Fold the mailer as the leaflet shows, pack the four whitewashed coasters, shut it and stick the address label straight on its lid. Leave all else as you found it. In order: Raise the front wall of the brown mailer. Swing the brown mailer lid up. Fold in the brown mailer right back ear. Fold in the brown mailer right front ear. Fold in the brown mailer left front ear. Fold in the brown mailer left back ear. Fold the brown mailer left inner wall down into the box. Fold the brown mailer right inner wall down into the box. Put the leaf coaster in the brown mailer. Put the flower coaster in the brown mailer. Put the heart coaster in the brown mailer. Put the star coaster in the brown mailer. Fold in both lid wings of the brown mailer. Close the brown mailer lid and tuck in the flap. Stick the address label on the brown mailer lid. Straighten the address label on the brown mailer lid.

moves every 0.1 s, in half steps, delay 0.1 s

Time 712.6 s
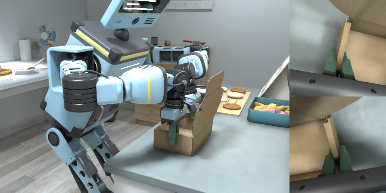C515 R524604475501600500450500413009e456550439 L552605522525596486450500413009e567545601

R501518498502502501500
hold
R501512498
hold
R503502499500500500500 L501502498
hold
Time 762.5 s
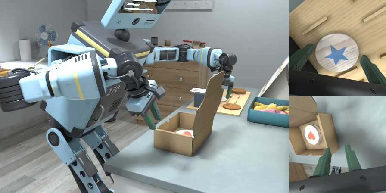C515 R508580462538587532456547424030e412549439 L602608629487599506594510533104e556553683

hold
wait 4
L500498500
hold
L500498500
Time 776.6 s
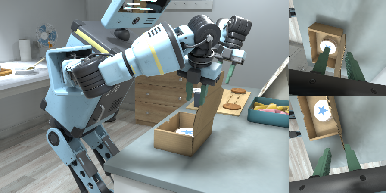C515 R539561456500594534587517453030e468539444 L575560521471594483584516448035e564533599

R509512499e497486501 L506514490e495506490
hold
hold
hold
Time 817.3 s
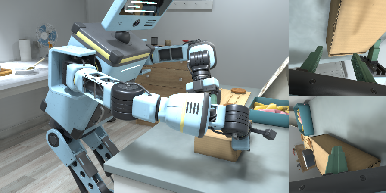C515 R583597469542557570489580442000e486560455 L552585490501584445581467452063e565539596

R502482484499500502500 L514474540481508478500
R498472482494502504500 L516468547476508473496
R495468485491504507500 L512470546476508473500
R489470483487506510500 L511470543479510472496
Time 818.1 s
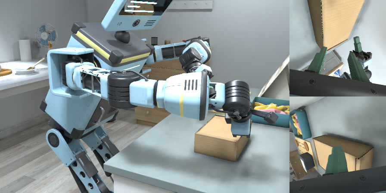C515 R579586462540570559476570433000e483549452 L559574511521556420554425461047e572539628

R474484501484508513500 L521486566478508474495
R471492504483510515500 L520488566478508474500
R471488504482510514500 L520484566476510473496e486536596
R470486505482510512500 L520486566478510474500e480542595
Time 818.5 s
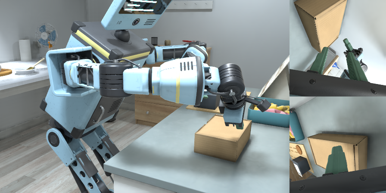C515 R573583463536581546465558426000e477541449 L563570526525537410535410473038e571547650

R470486505484508513500 L520486566478508474500e472560594
R470488501483508515500 L521490573481506478500e462566599
R474488501484508513500 L523496580485506483496e450556601
R484494502490506509500 L524500582486506486500e441546597
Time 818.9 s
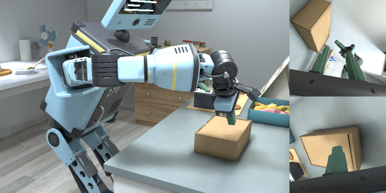C515 R567580463530589533455544423000e473535447 L567569542524520405518403484034e563559671

L524498582486504486500e434532592
L526498583489504485500e430520586
L526496581489504485497e432508575
L520496566489504489507
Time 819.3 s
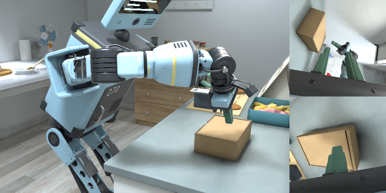C515 R567580464529590532453543423000e473533448 L573568561523508403507400493031e548564690

L512496547492504493500
L510496540492502493500
L511498539494502493500
L508500535
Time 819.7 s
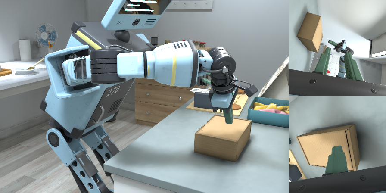C515 R567580464529590532453543423000e473534448 L575567571521502402501400498031e540563698

L502500527499500497500
L500500522498500499500
L501502520
L500502522e487476512
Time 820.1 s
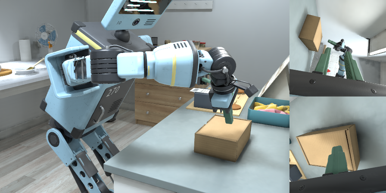C515 R567580464529590532453543423000e473534448 L575567576520501402500400499031e535561701

L500500522e487468512
L494500515500502500500e493460508
L496502516e496448505
L499502536
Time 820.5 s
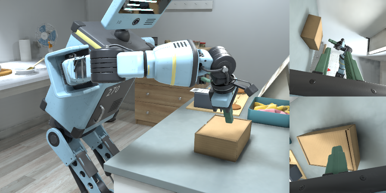C515 R567580464529590532453543423000e473534448 L575568580520501402500400499031e534552703

L497502563500498500500e469382509
L496500582e455388506
L499498592
L499502590
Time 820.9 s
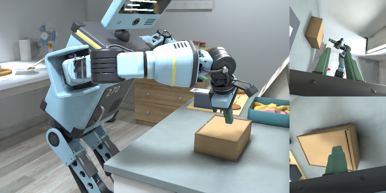C515 R567579464529590532453543422000e473533448 L574567597521501402500400499031e525527704

L498506587
L492512581
L481522566
L473526554
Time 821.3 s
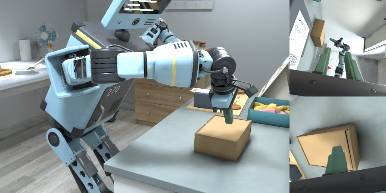C515 R567580464529590532453543423000e473533448 L572570614521501402500400499031e519515702

L472526549
L475524548
L477526549
L477530538
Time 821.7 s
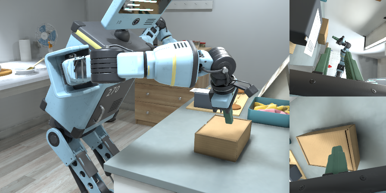C515 R567580464529590532453543423000e473533448 L567575625521501402500400499031e517512701

L480540518
L480546503
L477546498
L482536497
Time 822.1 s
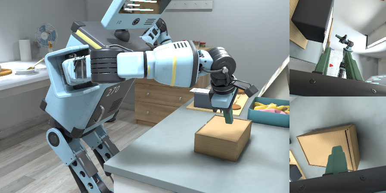C515 R567580464529590532453543423000e473533448 L562584627521501402500400499031e519518703

L491518496
hold
hold
hold
L502514484500500500495
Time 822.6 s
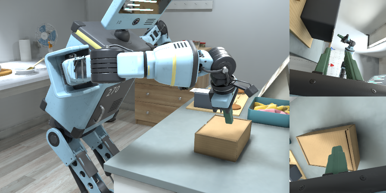C515 R567580464529590532453543422000e473533448 L561587627520501402500400499031e520519703

L504528467501500498500
L507526460501500498495
L508514458
L507504460500498500494
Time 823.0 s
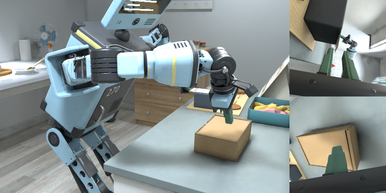C515 R567580464529590532453543422000e473533448 L562591620520501402499400499020e523527705

L507498466
L504498480500500500500
hold
hold
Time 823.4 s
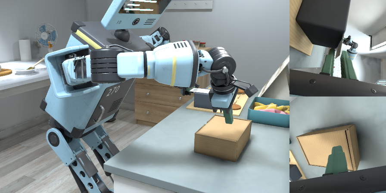C515 R567580464529590532453543422000e473533448 L563591614521501402499400499014e524530705

L501498498500500500495
L500498494
L500498496500500500497
hold
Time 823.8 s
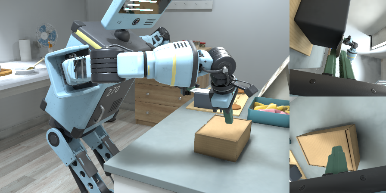C515 R567580464529590532453543422000e473533448 L563591613521501402499400499003e524530705

L500500500500500500497
hold
hold
L500498500
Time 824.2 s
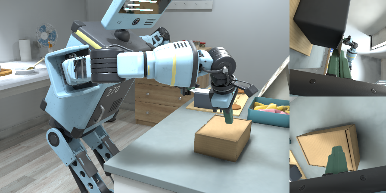C515 R567580464529590532453543422000e473533448 L563591613521501402499400499000e524530705

L500496500
L500492500
L498490499
L497490501
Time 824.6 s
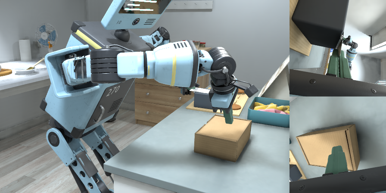C515 R567580464529590532453543422000e473533448 L563590613521501402499400499000e524529705

L497490503
L497490503
L500488500
L502490501
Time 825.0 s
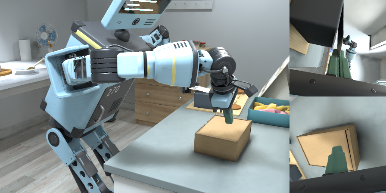C515 R567580464529590532453543422000e473533448 L563587613521501402499400499000e523526705

L502496501
hold
hold
L511462517
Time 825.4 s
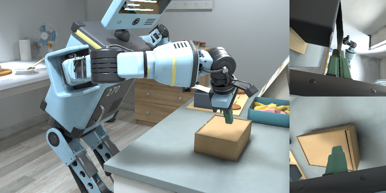C515 R567580464529590532453543422000e473533448 L563586613521501402499400499000e523526705

L521426530
L525430512
L528450487
L533462481
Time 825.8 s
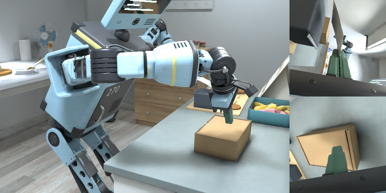C515 R566579464529590532453543423000e473533448 L567574616521501402499400499000e518515702

L533466476
L522478449
L512490421
L508496409
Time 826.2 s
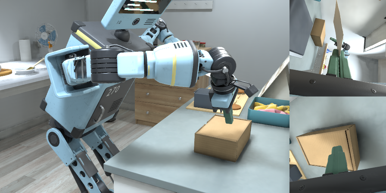C515 R567580464529590532453543422000e473533448 L573568607521501402499400499000e521520703

L508498407
L507500404
L504502407
L501502425
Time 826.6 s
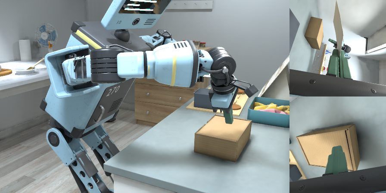C515 R567580464529590532453542422000e473533448 L575568586521500402499400499000e532545704

L503500443
L505498448
L504498446
L495502436501500503500
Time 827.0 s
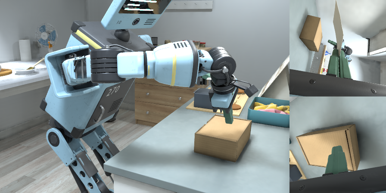C515 R567579464529590532453542422000e473533448 L576567573521500402499400499000e539563698

L488506427502502505500e551552447
L486506420503502508500e551560434
L485508417503502508500e549562425
L484510419504502506500e541558422
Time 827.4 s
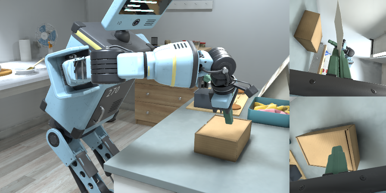C515 R567579464529590532453543422000e473534448 L574568557520503402503400498000e550576684

L486512421504502506500
L488508420504502506500
L491508419504502506500
L487506418502502505500
